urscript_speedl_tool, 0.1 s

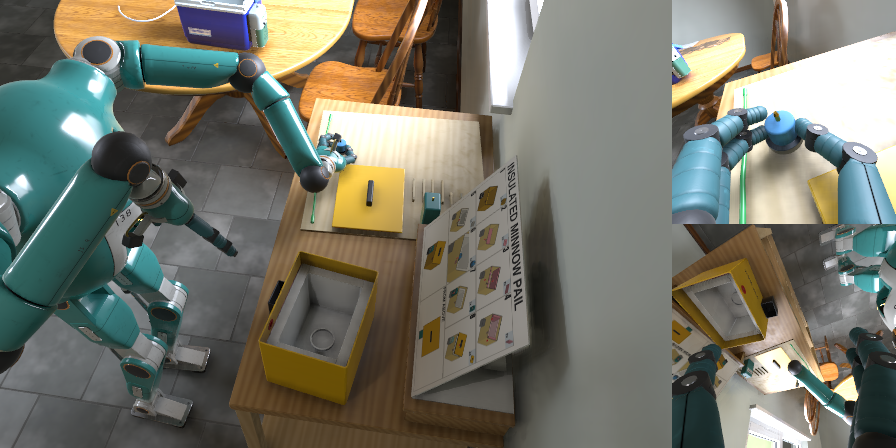R -233 719 578, 16 95 27, -86 0 50, 126, tips 0 -75 146, 12 74 147, -12 74 147. L 19 1070 1173, 29 35 89, 89 25 -39, 25, tips 0 19 145, 12 -25 146, -12 -22 147. Base. Camera 1942, 0 77 64, 100 0 0

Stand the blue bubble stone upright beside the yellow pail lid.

speedl(in_tool([0.000, 0.000, 0.000, 0.00, 0.00, 0.00]), a=5) # right
rq_move(0) # right
set_thumb([0.000, 0.000, 0.000]) # right
set_index([0.000, 0.000, 0.000]) # right
set_middle([0.000, 0.000, 0.000]) # right
speedl(in_tool([-0.021, 0.012, 0.008, 0.06, 0.06, 0.10]), a=5) # left
rq_move(235) # left
set_thumb([0.000, 0.000, 0.000]) # left
set_index([0.000, 0.000, 0.000]) # left
set_middle([0.000, 0.000, 0.000]) # left
set_base([0.000, 0.000, 0.00])
